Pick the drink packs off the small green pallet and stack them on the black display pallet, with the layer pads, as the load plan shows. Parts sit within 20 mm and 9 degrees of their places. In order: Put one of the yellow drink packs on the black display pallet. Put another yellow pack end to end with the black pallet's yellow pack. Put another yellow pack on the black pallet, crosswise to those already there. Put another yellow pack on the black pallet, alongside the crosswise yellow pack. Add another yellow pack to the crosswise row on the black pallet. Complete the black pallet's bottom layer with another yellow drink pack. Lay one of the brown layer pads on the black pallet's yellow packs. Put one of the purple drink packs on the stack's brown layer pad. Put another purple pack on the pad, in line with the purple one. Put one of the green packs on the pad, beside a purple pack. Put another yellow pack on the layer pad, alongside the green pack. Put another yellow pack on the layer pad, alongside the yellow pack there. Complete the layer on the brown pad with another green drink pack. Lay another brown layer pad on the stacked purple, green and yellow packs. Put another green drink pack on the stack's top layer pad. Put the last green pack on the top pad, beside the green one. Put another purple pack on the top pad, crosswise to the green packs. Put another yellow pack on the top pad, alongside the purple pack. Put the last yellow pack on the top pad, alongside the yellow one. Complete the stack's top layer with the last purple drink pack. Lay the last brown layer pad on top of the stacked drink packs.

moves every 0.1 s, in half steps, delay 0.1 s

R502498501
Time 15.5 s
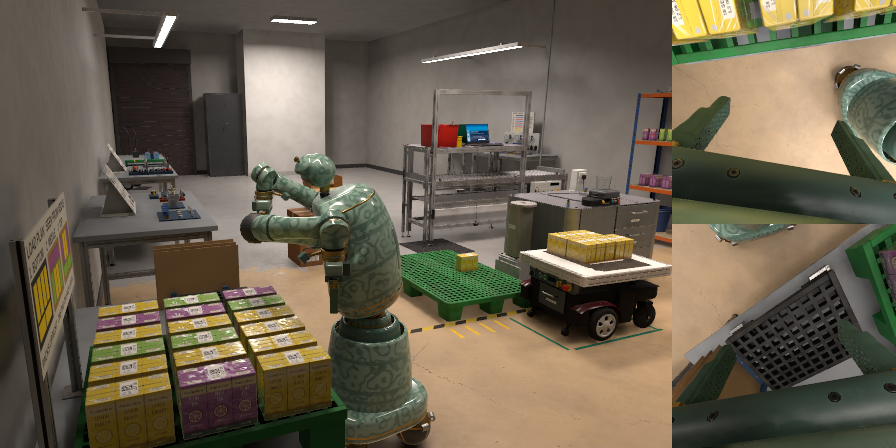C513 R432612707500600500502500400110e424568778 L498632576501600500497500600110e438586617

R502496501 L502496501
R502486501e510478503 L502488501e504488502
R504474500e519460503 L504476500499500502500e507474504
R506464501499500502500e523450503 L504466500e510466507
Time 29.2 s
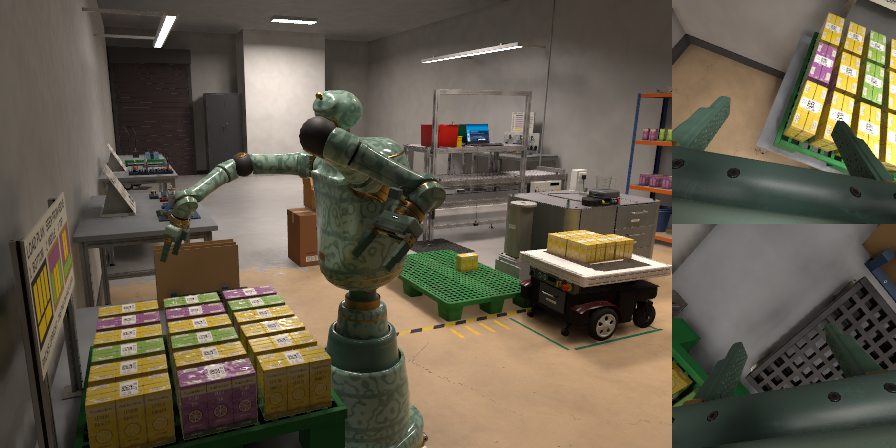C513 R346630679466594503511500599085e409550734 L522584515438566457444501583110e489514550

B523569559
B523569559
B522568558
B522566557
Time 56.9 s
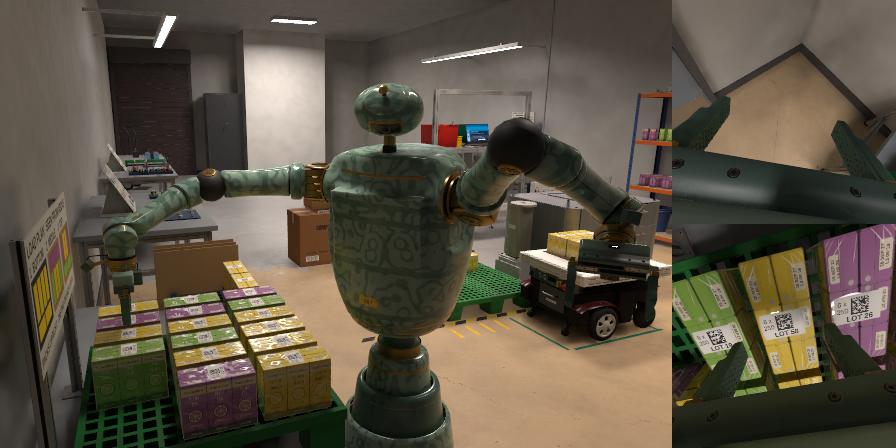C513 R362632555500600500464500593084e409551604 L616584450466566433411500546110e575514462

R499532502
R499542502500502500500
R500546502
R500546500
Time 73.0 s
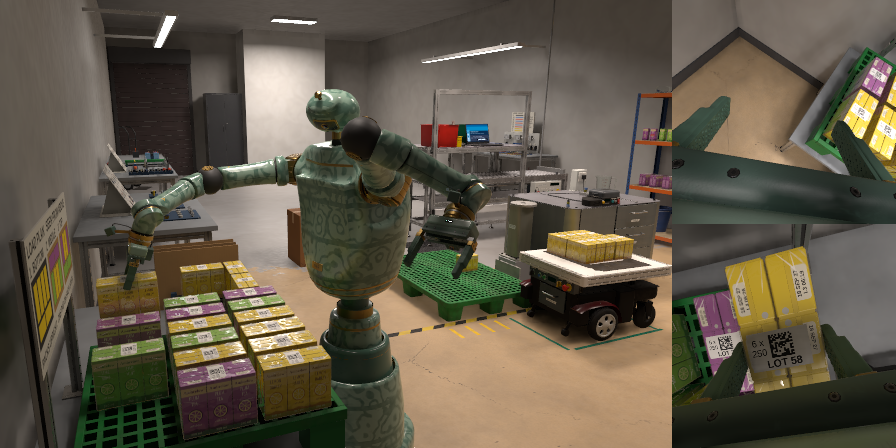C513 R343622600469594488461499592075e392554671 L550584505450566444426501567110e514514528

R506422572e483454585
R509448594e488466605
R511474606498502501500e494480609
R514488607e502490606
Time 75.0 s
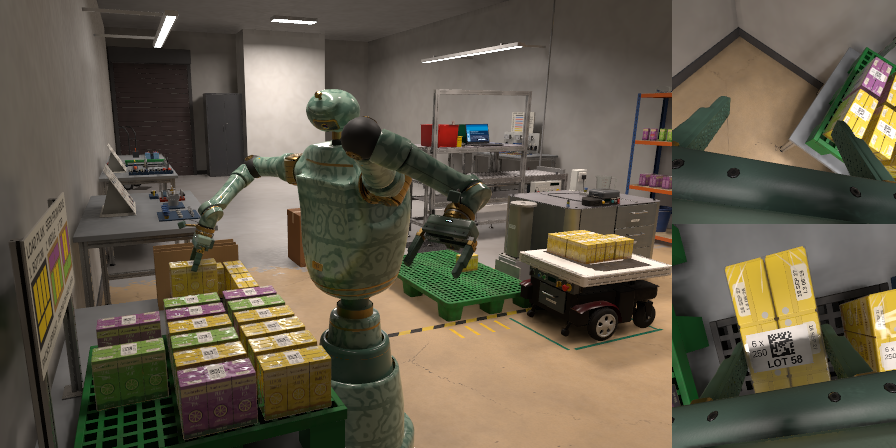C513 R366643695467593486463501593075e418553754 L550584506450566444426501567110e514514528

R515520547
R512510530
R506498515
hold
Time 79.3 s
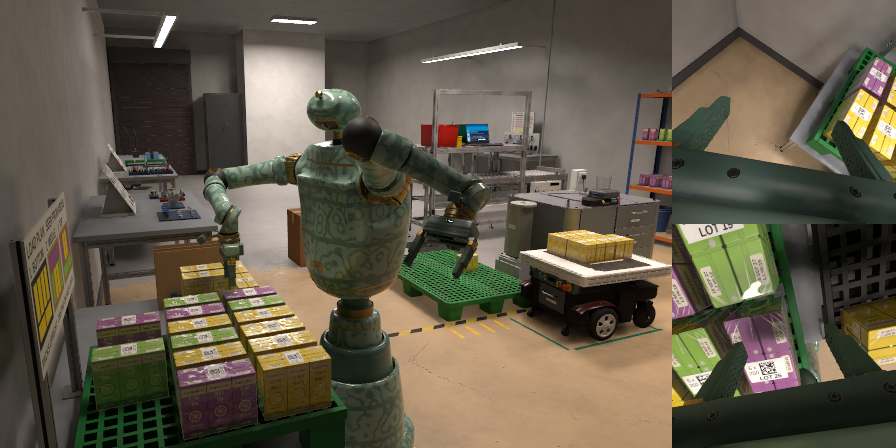C513 R414635634500600500464499593084e390561702 L551584505450566444426501567110e514514528

R569496411e506514389
R570496413e516510390
R571496410
R571494410
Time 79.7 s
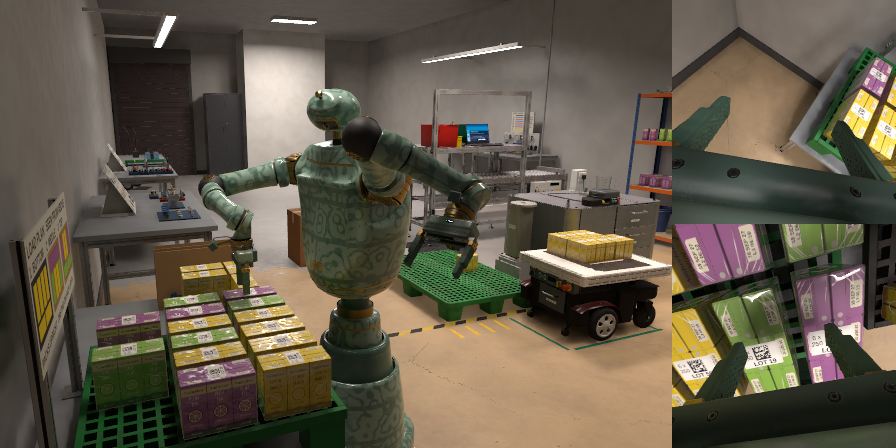C513 R428635615500600500464500593084e391565678 L551584505450566444426501567110e513514528

R568492412
R558490419
R550490429
R537492447
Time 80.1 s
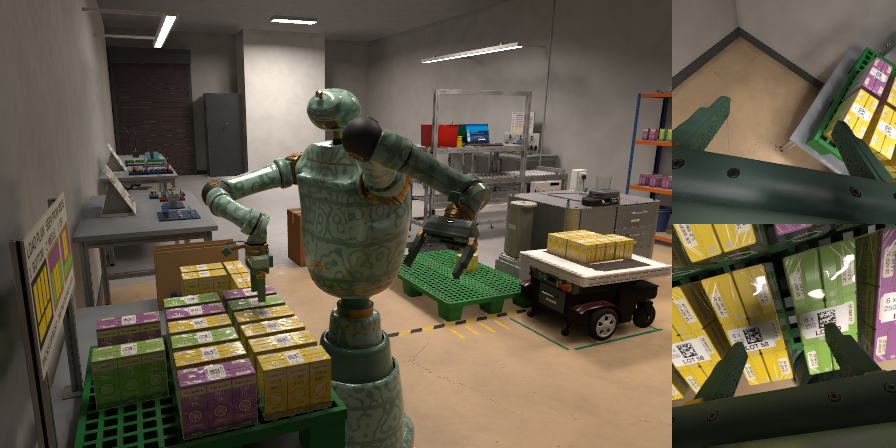C513 R442633596501600501464500593084e400566656 L551584505450566444426501567110e514514528

R522494465
R509496483
hold
hold
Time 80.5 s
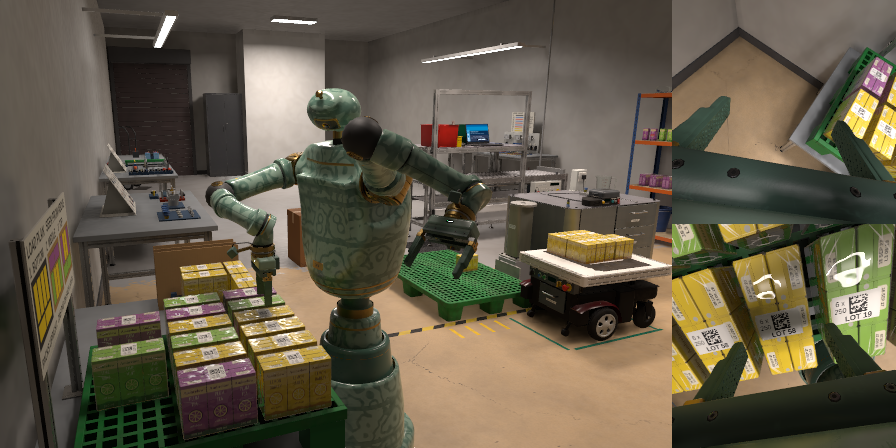C513 R447633590501600500464500593084e405566648 L551584505450566444426500567110e514514528

hold
hold
R498500501
R497500502
hold
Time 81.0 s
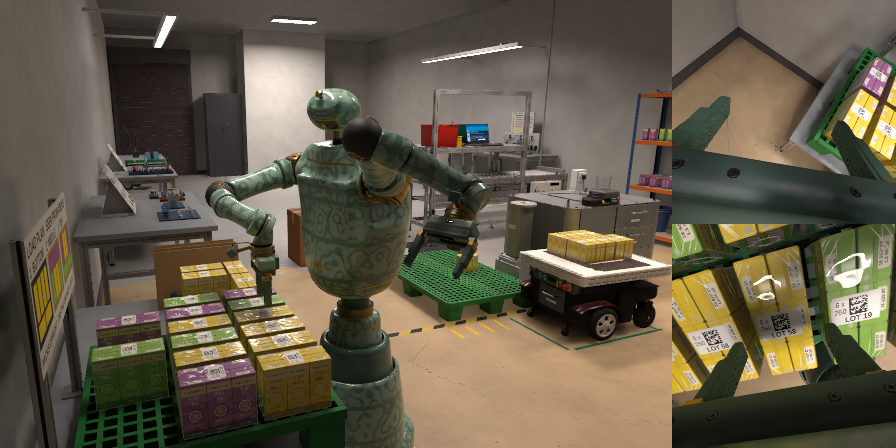C513 R446633590501600500464500593084e405566648 L551584505450566444426500567110e514514528

hold
hold
R502514499
R503532496
R503542496
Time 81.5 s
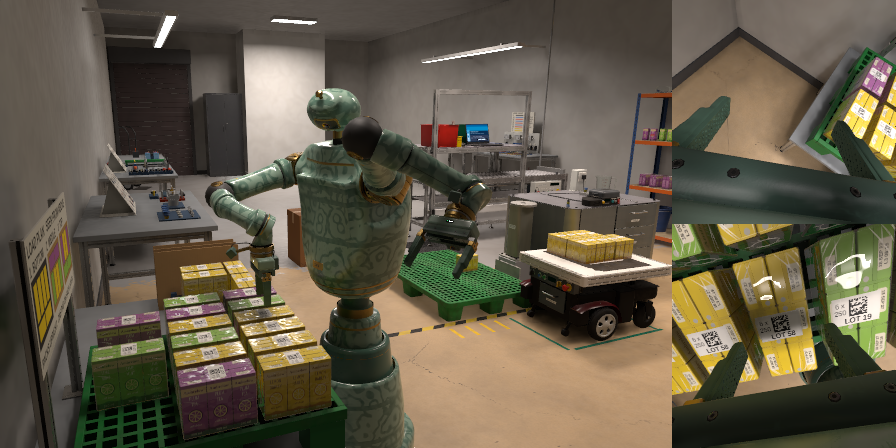C513 R446634590501600500464500593084e405567648 L551584505450566444426500567110e514514528

R502544499
R501544502
R500542500
R500534500
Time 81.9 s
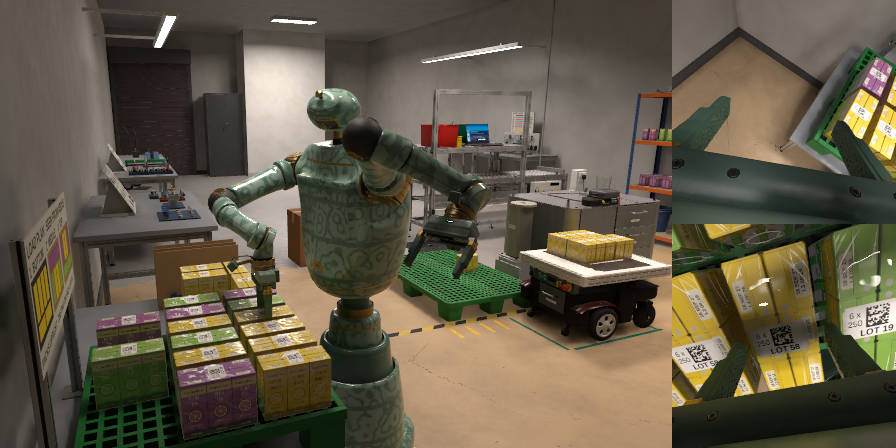C513 R446643589501600500464500593084e407573648 L551584505450566444426500567110e514514528

R500524500
R501512502
hold
hold
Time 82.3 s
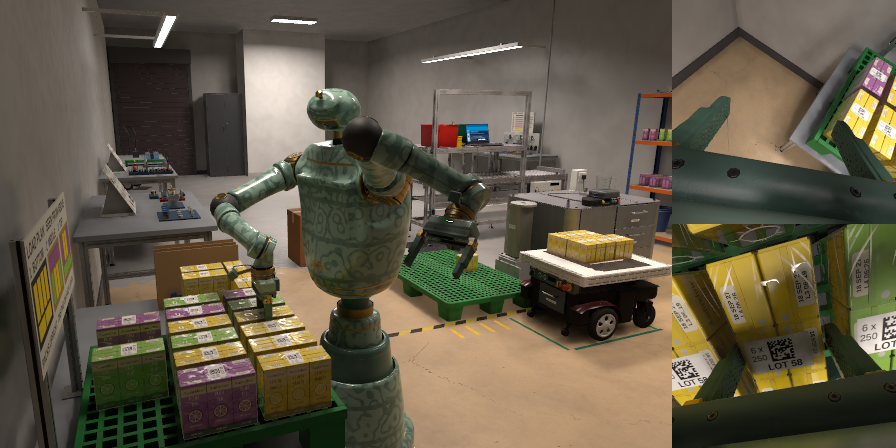C513 R446649589501600500464500593084e408576648 L551584505450566444426500567110e514514528

R500498500500500500479
hold
hold
hold
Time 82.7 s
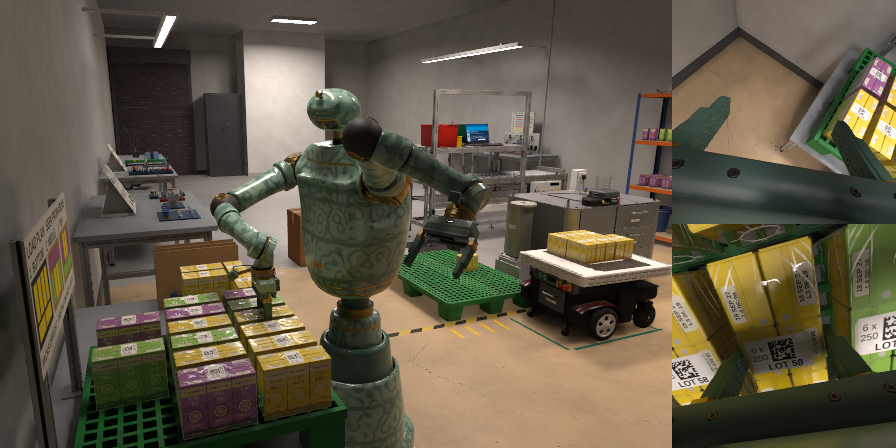C513 R446649589501600500464500593074e408576648 L551584505450566444426500567110e514514528

R500496500
R500476500
R500448500
R502410499
R503376501
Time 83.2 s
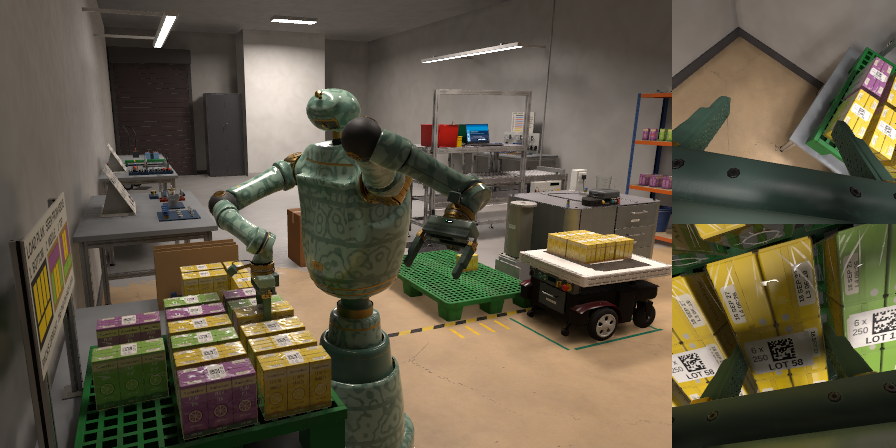C513 R446643589501600501464500593075e407574648 L550584505450566444426500567110e514514528

R503368501
R499376503
R486392524
R472402548
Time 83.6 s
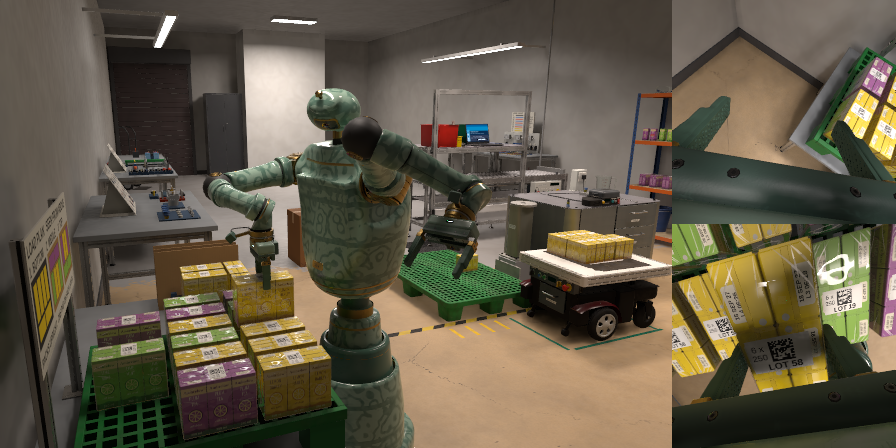C513 R446619590501600500464500593075e404559648 L551584505450566444426500567110e514514528

R458424572
R449446586
R442464592
R439472591
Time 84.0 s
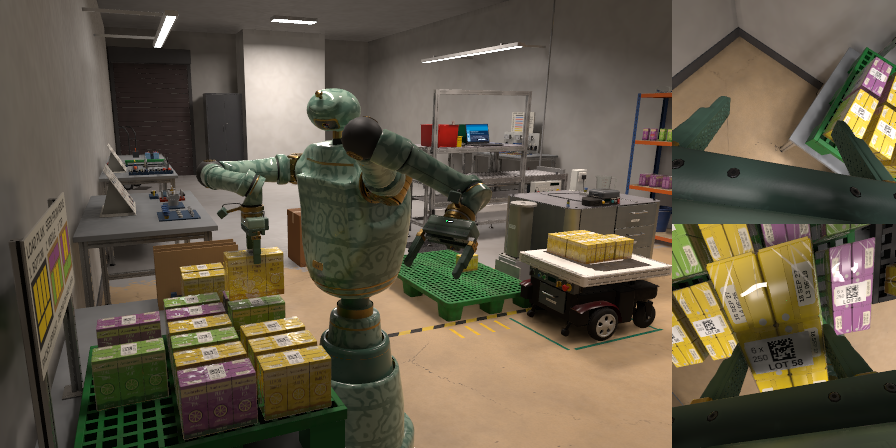C513 R436606606501600500464501593075e395550662 L551584505450566444426500567110e514514528

R435480589
R431484589
R430488587501500502500
R429492586
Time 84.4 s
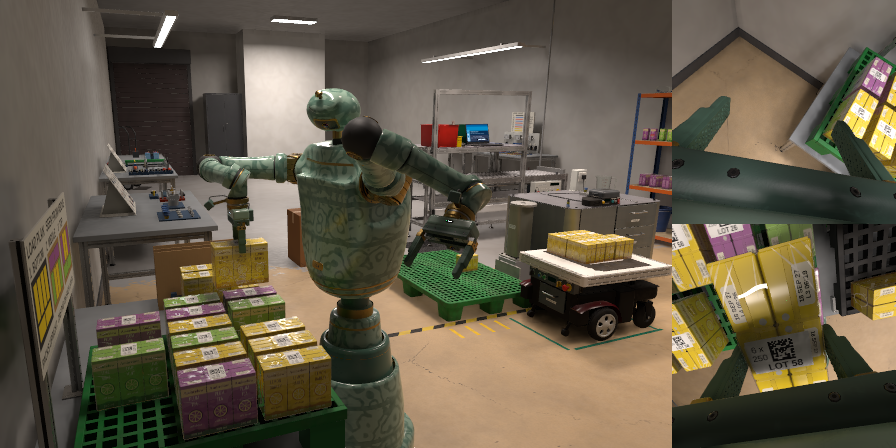C513 R422604625501600500464501593075e389547686 L551584505450566444426500567110e514514528

R426498585
R427502582
R427510582
R428518579
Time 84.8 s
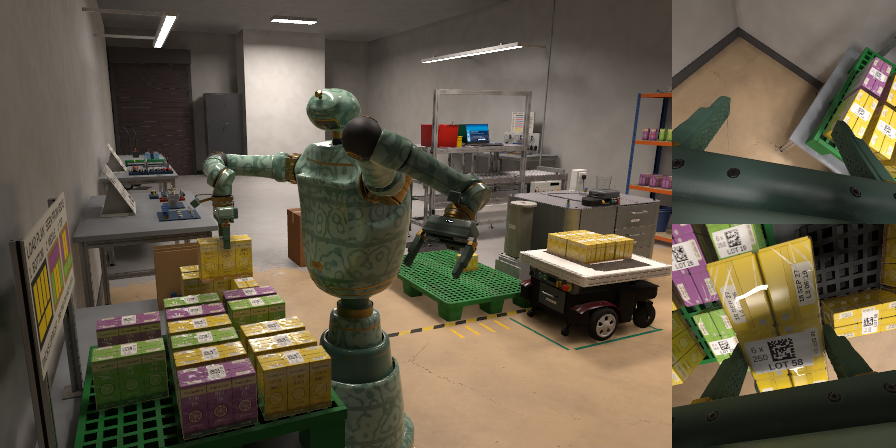C513 R407607643501600500463500593075e390547710 L551584505450566444426500567110e514514528

R428530577
R431538573
R438550569
R446556567
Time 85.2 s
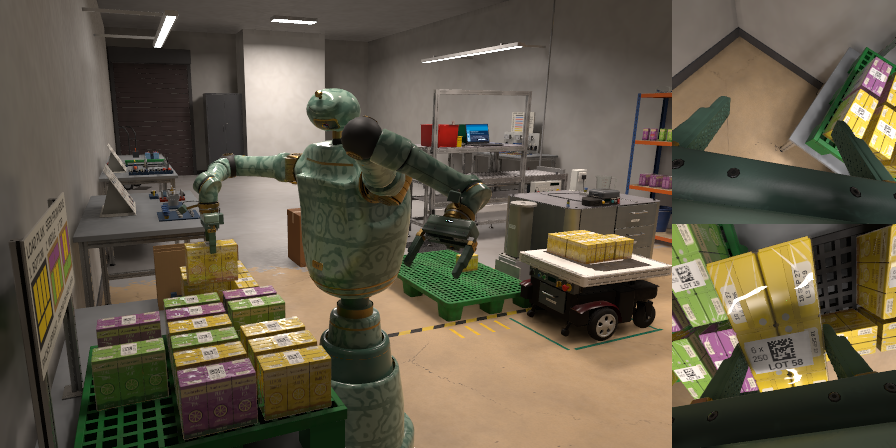C513 R392616659501600500463501593075e397550728 L550584505450566444426501567110e514514528

R455564567
R464568566
R470574565
R476574564
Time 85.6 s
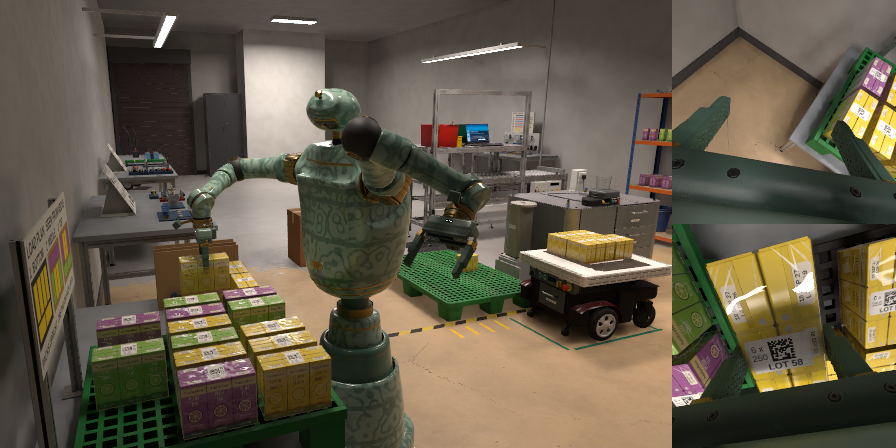C513 R382633673501600499464501593075e403554737 L550584505450566444426501567110e514514528

R484568557
R490556547
R493538533
R497520523
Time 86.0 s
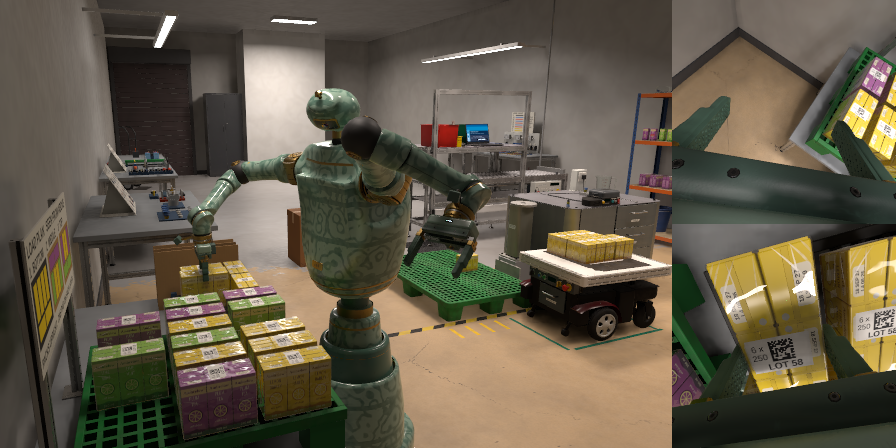C513 R379649684501600500464500593075e405558740 L550584506450566444426501567110e514514528

R499504510
hold
hold
hold
hold
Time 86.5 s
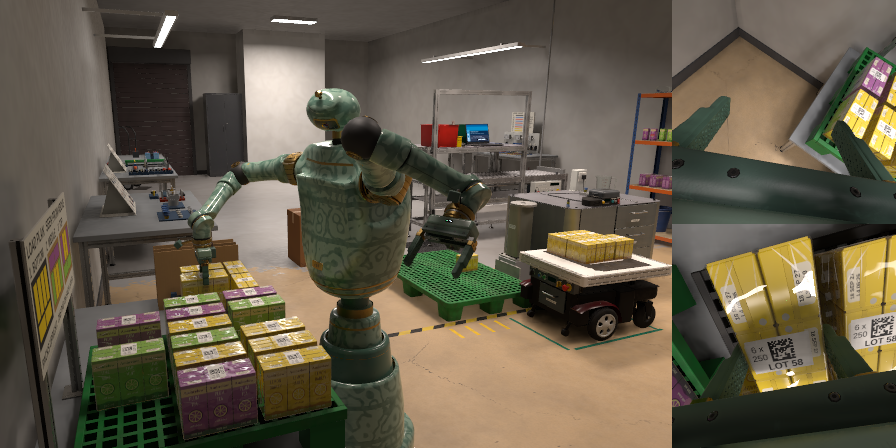C513 R378652686501600500464500593075e406559740 L550584505450566444426501567110e514514528

R503488501
R504486500
hold
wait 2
R508500509498500501500
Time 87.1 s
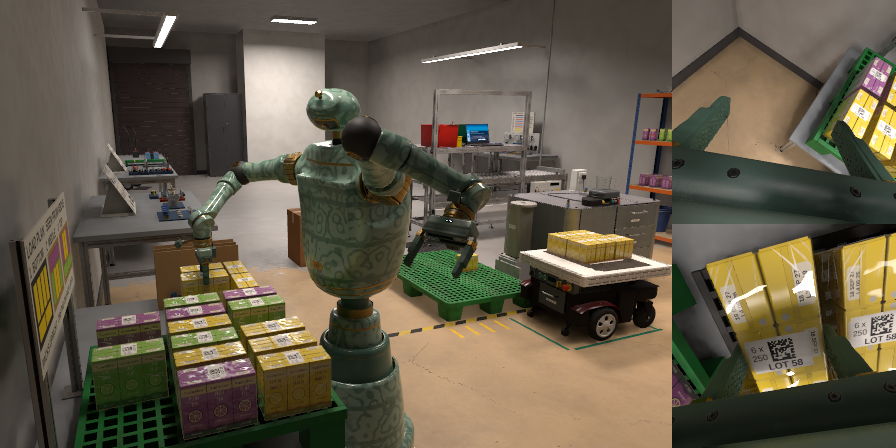C513 R379652686501600500464500593075e406559741 L550584506450566444426501567110e514514528

R512512518
R513518520
R510516513
R506512506501498502500
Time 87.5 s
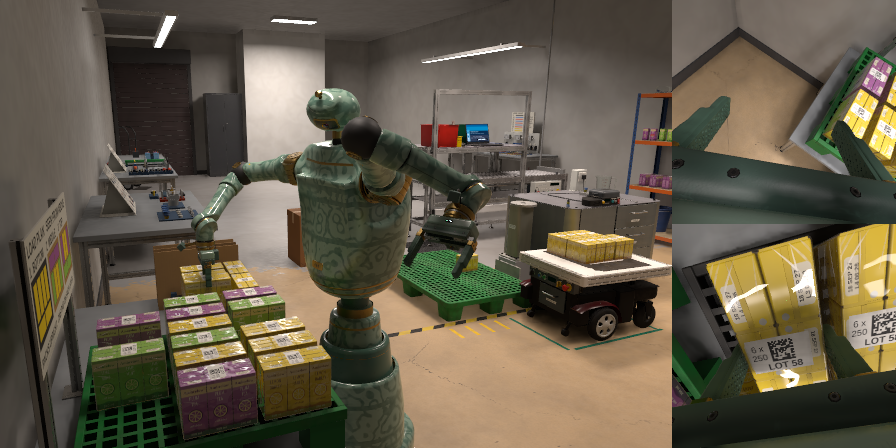C513 R380656689500600499464501593075e407559742 L551584506450566444426501567110e514514528

R504518503501498502510
R504510500500500500506
hold
hold
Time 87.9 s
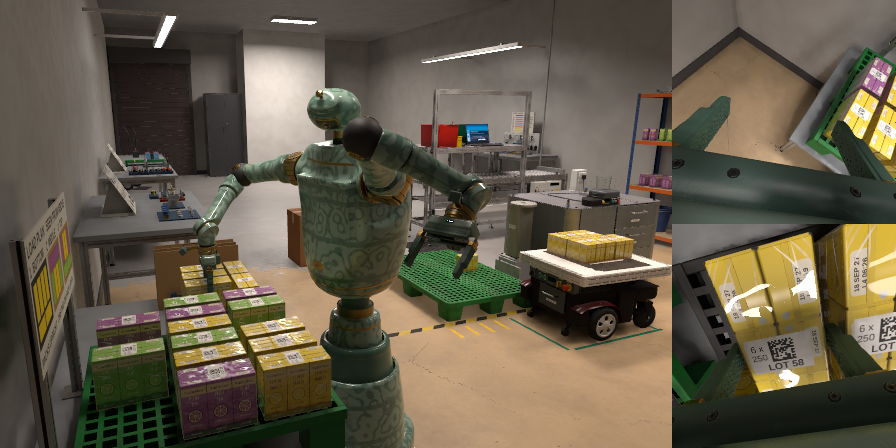C513 R381660689500600500463500593081e406561741 L551584505450566444426500567110e514514528

hold
R501500502
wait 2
R500478500
R501452497
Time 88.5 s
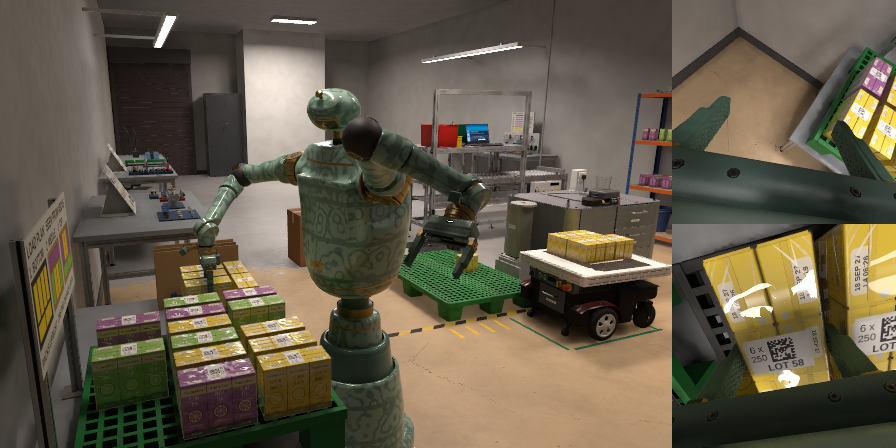C513 R381660689500600500463500593081e406561741 L551584505450566444426500567110e514514528

R504430479
R508422457
R511430430e477484476
R516446413500500500503
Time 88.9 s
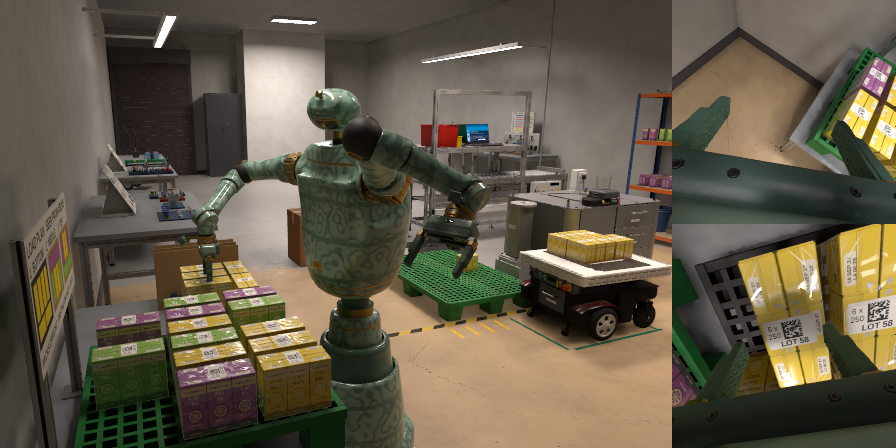C513 R382647685499600499463500593081e407557743 L551584506450566444426501567110e514514528

R517462403
R521474399
R520480397
R519484395
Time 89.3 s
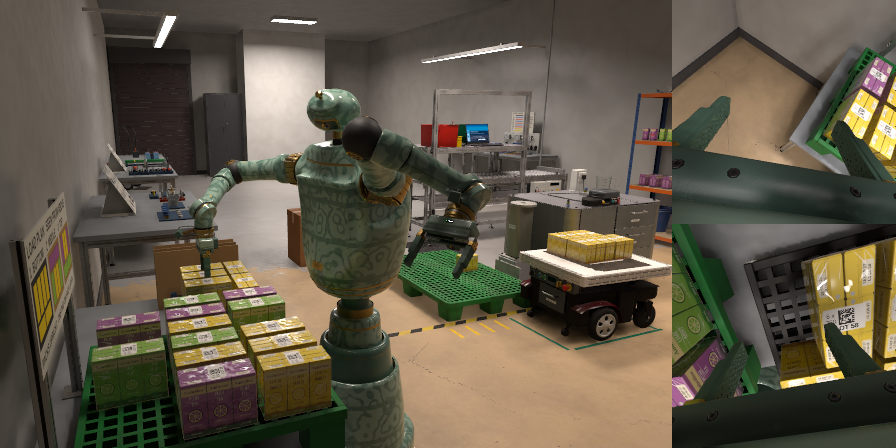C513 R385638665499600500463500593084e399557731 L551584505450566444426501567110e514514528

R521488394499498498500
R522490396
R520490397500498500500
R520490397
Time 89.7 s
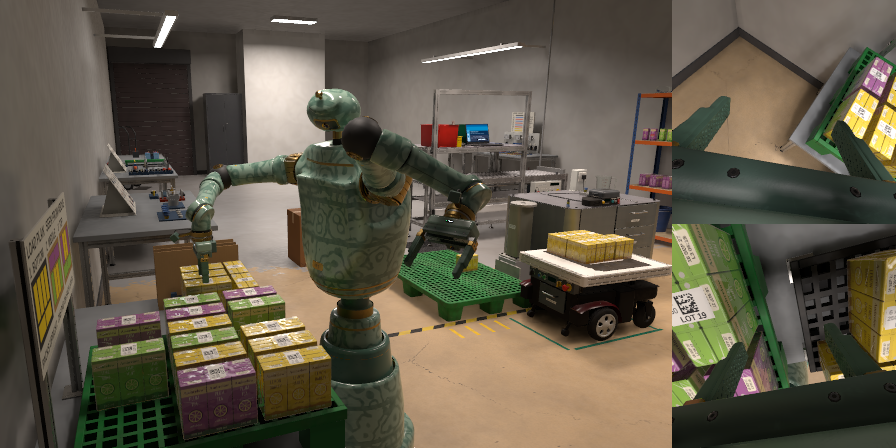C513 R389635642500600500463500593084e391559711 L551584505450566444426501567110e513514528

R522492396
R522494396
R522496396
R522496396
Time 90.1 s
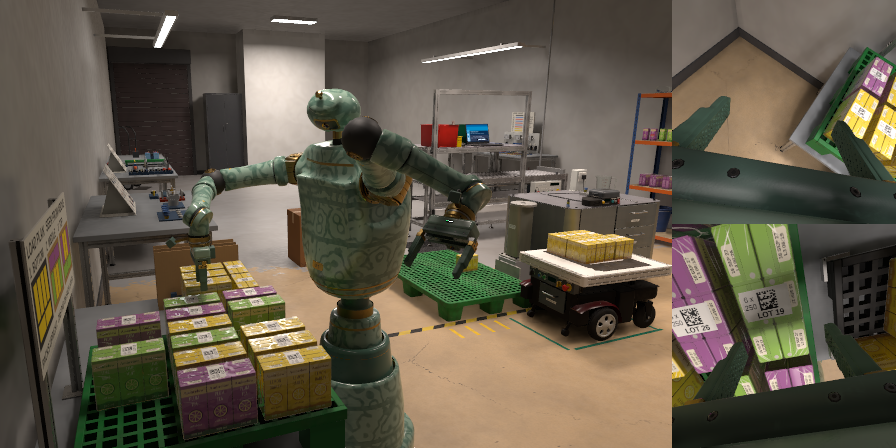C513 R394634620500600500462500593084e389561689 L551584505450566444426501567110e513514528

R524496395498498501500
R525496397
R523494398
R522494400
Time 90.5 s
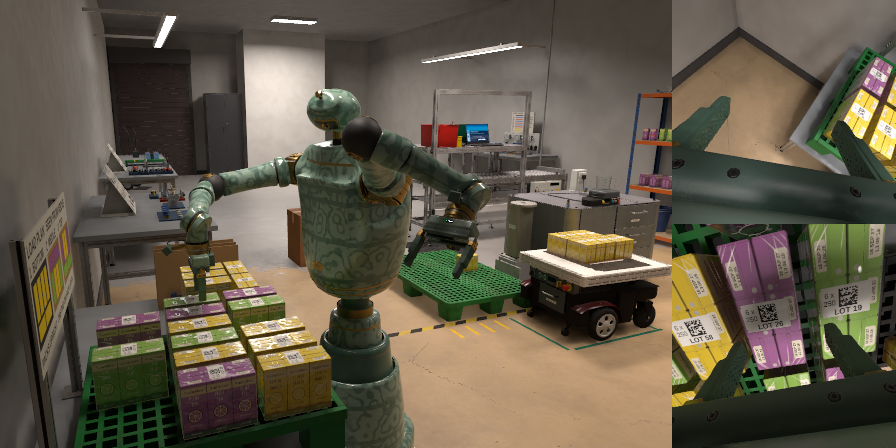C513 R398633597500600500461500592084e394563667 L551584505450566444426501567110e513514528

R521494410
R517496424
R513496445
R507498464
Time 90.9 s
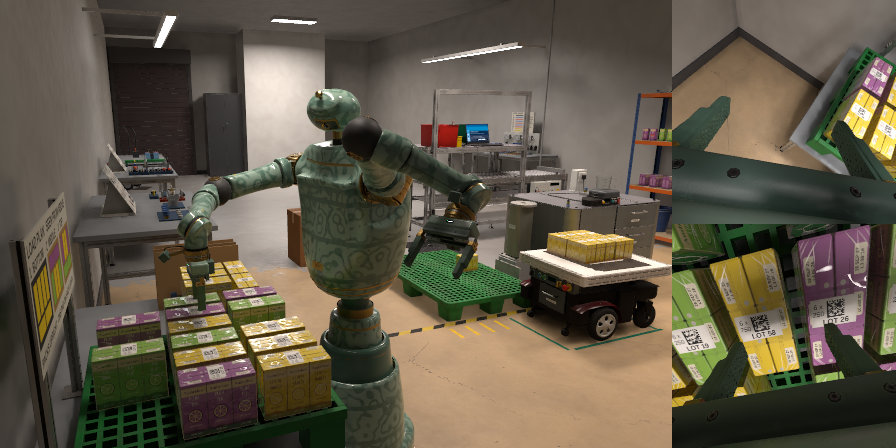C513 R403632577500600500461500592084e404563648 L551584505450566444426501567110e513514528

R502498483
hold
hold
hold
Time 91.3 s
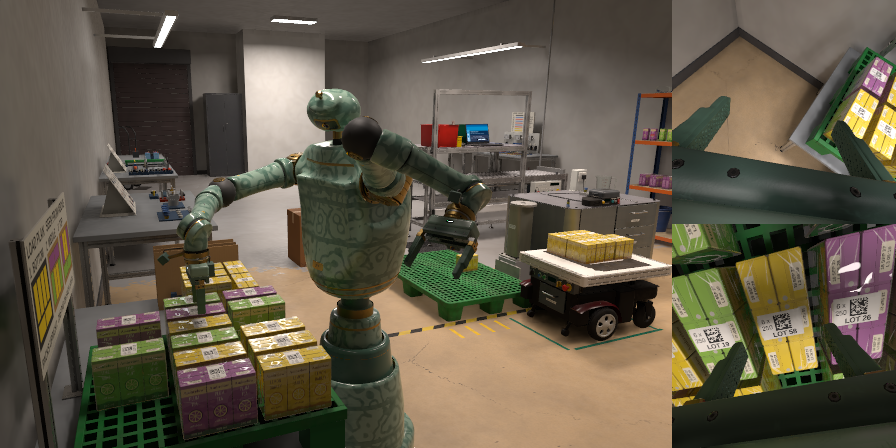C513 R404632572500600500461500592084e407563643 L551584505450566444426500567110e514514528

hold
R498500501
R497500502
hold
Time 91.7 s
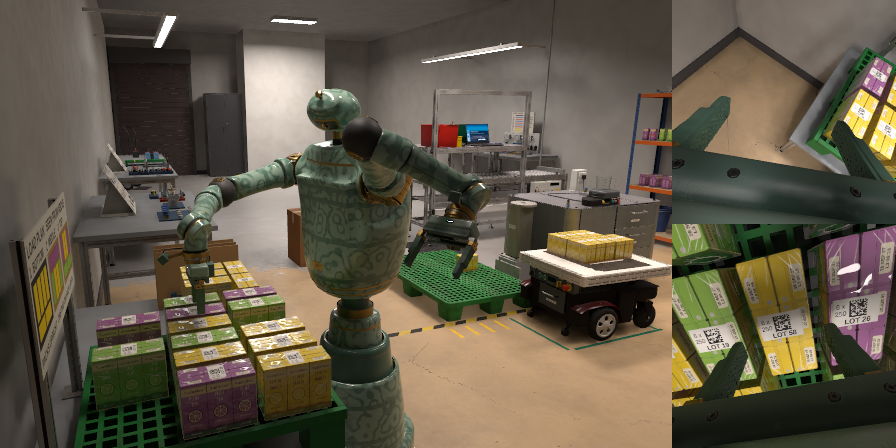C513 R404632573500600500461500592084e407563644 L551584505450566444426500567110e514514528

hold
hold
R502516499
R502532499501502497500
R502542499
